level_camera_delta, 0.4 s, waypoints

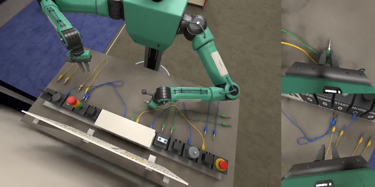R -325 662 451, 2 97 -25, -100 0 -8, 21. L 79 802 285, -23 97 11, 46 1 89, 14. Base. Camera 819, 2 91 40, 100 -2 0

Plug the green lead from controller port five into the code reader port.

R500500500 L493431502500495500486 B500500500
